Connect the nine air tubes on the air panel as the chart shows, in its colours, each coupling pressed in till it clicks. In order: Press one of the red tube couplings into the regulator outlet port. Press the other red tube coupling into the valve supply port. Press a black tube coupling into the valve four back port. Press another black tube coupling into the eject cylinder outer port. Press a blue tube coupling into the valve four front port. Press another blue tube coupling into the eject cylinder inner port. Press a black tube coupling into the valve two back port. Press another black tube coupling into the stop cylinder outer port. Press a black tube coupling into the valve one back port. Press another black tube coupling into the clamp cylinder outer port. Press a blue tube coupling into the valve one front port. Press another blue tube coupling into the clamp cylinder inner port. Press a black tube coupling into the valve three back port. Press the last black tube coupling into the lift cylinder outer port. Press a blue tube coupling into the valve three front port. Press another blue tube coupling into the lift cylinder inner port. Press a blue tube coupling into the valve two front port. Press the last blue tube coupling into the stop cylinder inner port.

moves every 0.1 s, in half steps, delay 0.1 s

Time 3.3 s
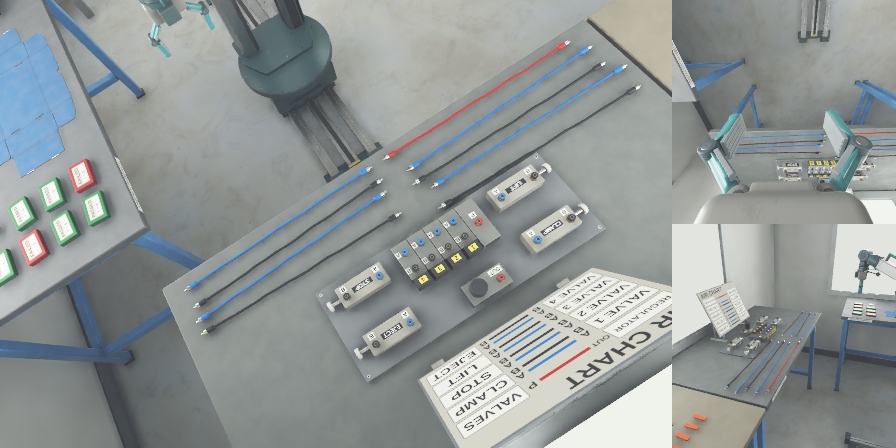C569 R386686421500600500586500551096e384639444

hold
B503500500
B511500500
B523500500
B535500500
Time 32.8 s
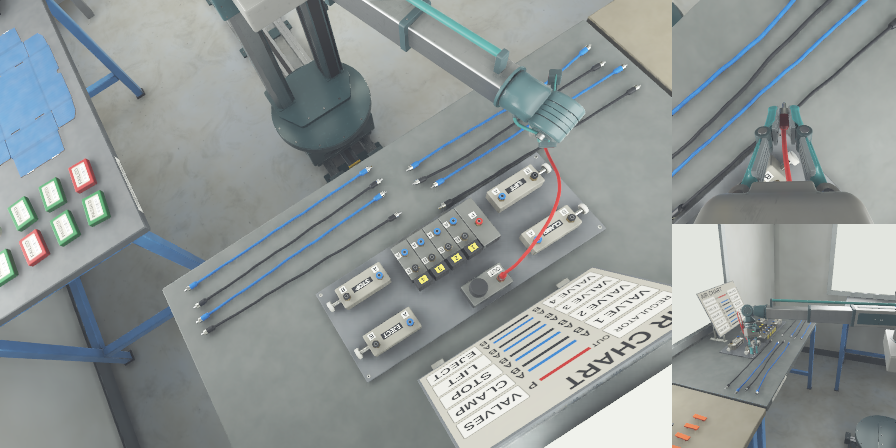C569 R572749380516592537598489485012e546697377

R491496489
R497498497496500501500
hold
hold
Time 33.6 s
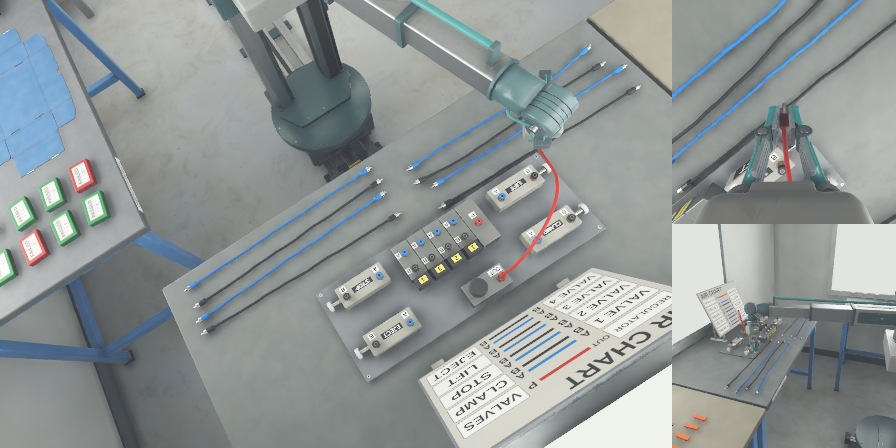C569 R569748377515595528599488490012e543694379

R437482441453484498500
R433480436450484500500
R430480433448482500500
R430478433448482500500
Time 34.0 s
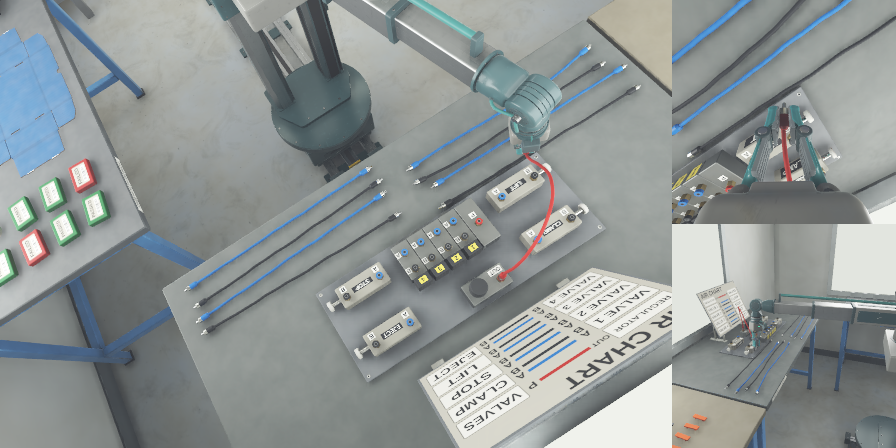C569 R560745369514599508599486500012e535690383

R430478433448482500500
R432478435448482500500
R432478435448482500500
R433480436448482500500
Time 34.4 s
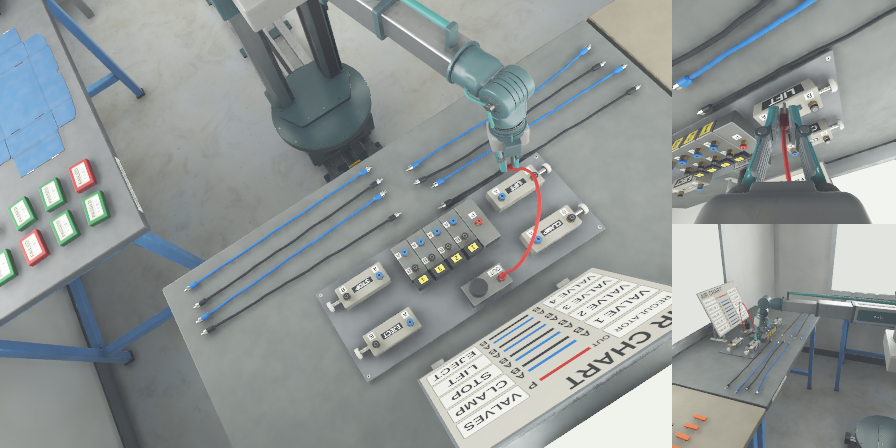C569 R549742358515597482598487514012e524688387

R433480433448482500500
R436486431448482500500
R441490427448482500500
R450502425453484500500
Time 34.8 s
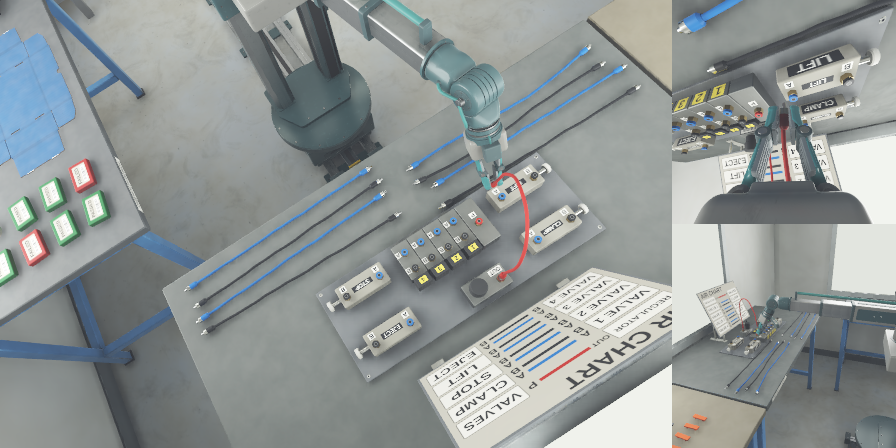C569 R539739348519589458596492526012e513690391

R461514426460486500500
R477522438473492499500
R490524454484496500500
R496518474
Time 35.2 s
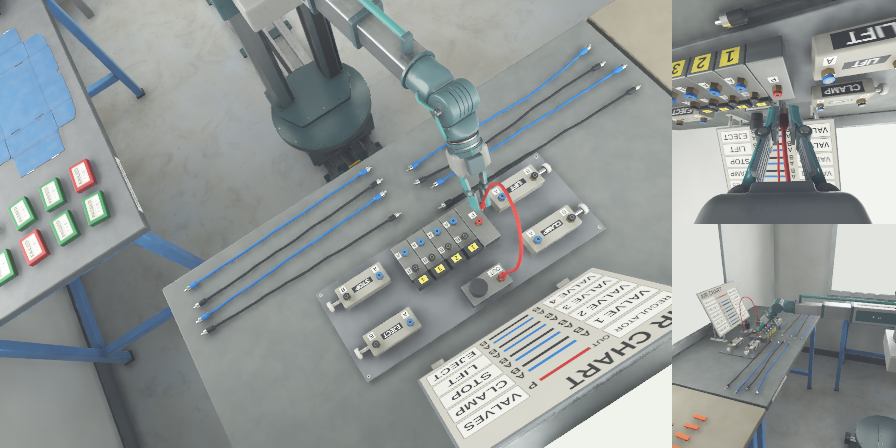C569 R532740337523577441594499535012e505697390

R500510487
hold
hold
hold
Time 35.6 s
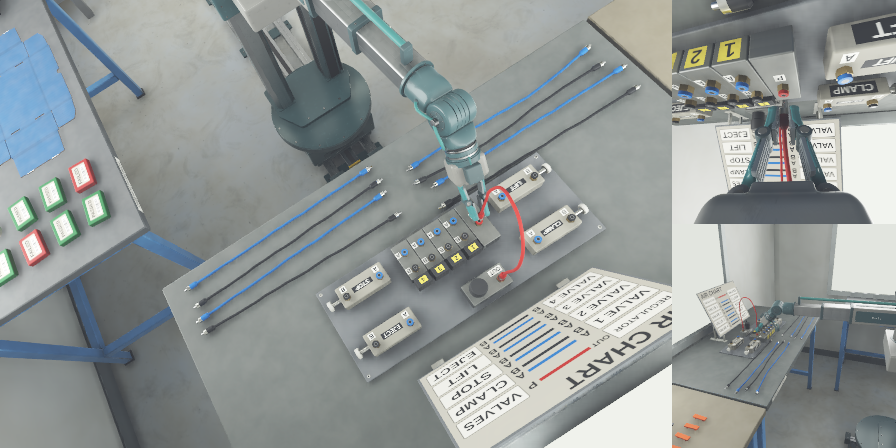C569 R532742333523575438594500535012e504699388

R500508500
R501514502
R501520502
R500520500
R500522500
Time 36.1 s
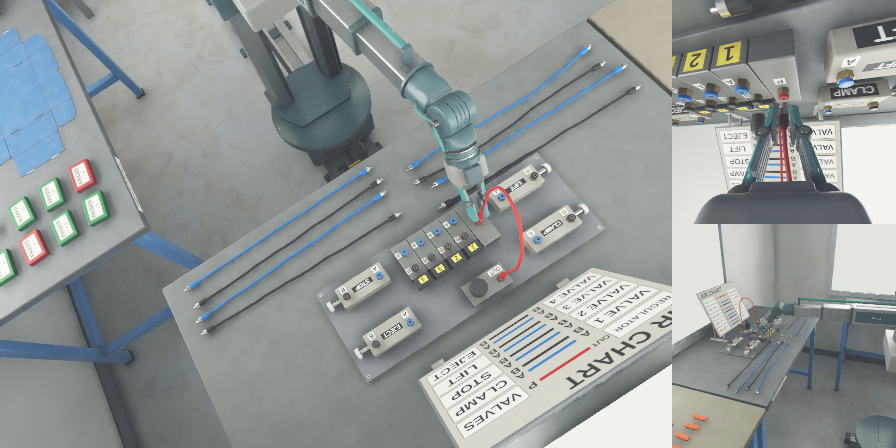C569 R532744333523575438594500535012e504701388

R500524497
R502528499
R502530496
R502528496
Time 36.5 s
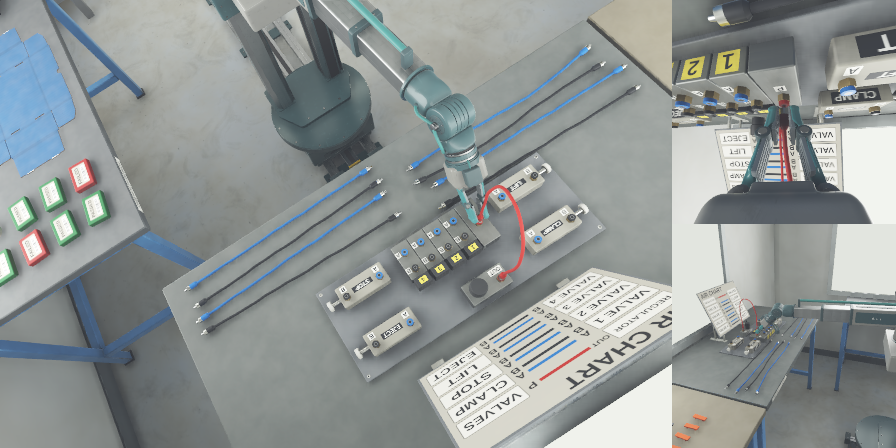C569 R532746333523575438594500535012e504703388

hold
R502510499
R500504500
R500500500503500500500
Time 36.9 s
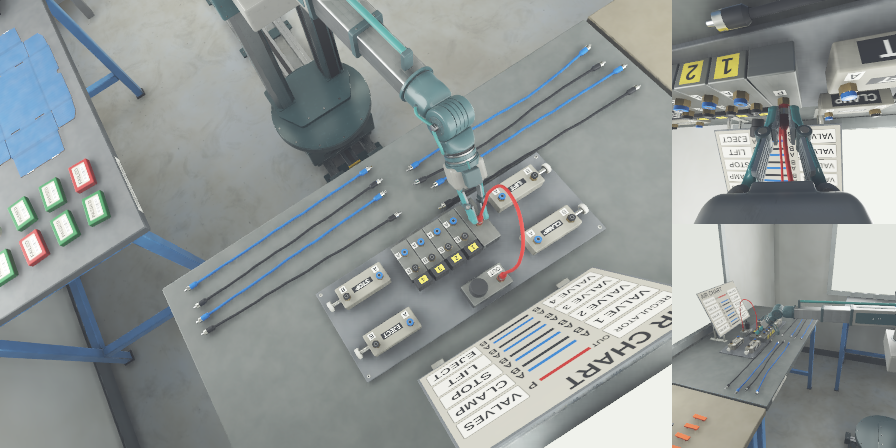C569 R532747333524574437594500535012e504705389

R500498500
hold
hold
hold
hold
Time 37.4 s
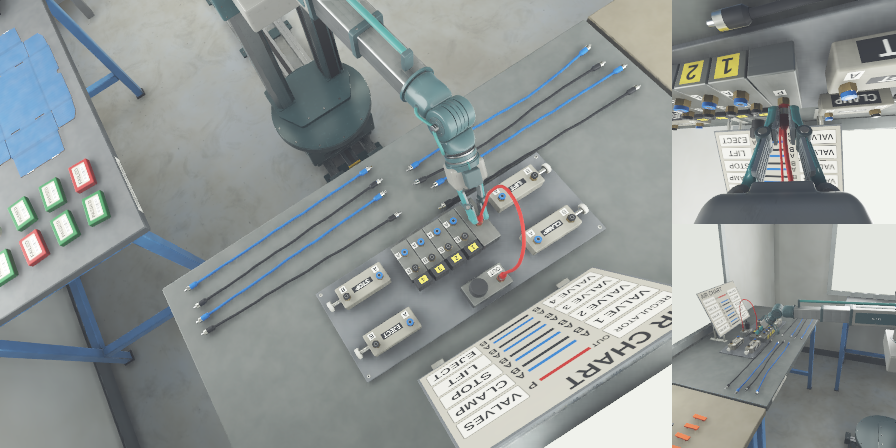C569 R532747333523575438594500535012e504704388

R500496503
hold
hold
R500496503500500500514
R500496503500500500509
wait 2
